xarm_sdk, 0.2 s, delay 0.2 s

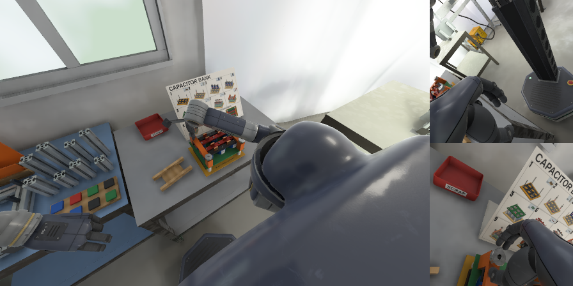R 508 -292 130, 0 0 -100, 91 -41 0, 40, tips 15 20 124, 24 74 125, 6 75 125, -10 40 66, -22 39 60. L 339 168 162, 0 0 -100, 68 74 0, 40, tips 15 -19 124, 24 -74 125, 6 -74 126, -10 -40 66, -21 -39 60. Base. Head -43 51. Camera 89 -52 637, 46 -43 -78, -68 -73 0
right.set_servo_cartesian([508.0, -292.0, 130.4, 179.9, 0.0, 65.6])
right.set_gripper_position(350)
right.move_thumb(15.3, 19.8, 123.9)
right.move_index(23.6, 74.1, 125.2)
right.move_middle(6.2, 74.6, 124.8)
right.move_ring(-9.7, 40.5, 66.3)
right.move_little(-21.5, 38.9, 59.9)
left.set_servo_cartesian([339.0, 167.8, 162.4, 179.8, 0.1, 137.5])
left.set_gripper_position(355)
left.move_thumb(14.6, -19.1, 124.0)
left.move_index(24.2, -74.0, 125.5)
left.move_middle(6.5, -74.3, 125.5)
left.move_ring(-9.8, -39.9, 65.8)
left.move_little(-21.3, -38.8, 59.6)
base.move(0.0, 0.0, 0.0)
head.move(-42.9, 50.9)

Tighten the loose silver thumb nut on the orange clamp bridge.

right.set_servo_cartesian([507.7, -290.2, 130.4, 180.0, 0.0, 65.7])
right.set_gripper_position(354)
right.move_thumb(15.5, 19.5, 123.9)
right.move_index(23.7, 74.2, 125.3)
right.move_middle(6.1, 74.2, 125.3)
right.move_ring(-9.7, 40.6, 65.7)
right.move_little(-21.4, 38.9, 60.0)
left.set_servo_cartesian([338.9, 167.7, 162.5, 179.8, 0.1, 137.5])
left.set_gripper_position(353)
left.move_thumb(14.5, -18.4, 123.8)
left.move_index(24.8, -73.8, 125.4)
left.move_middle(6.0, -73.8, 125.4)
left.move_ring(-9.8, -39.8, 65.8)
left.move_little(-21.0, -38.9, 59.1)
base.move(0.1, -0.1, 0.0)
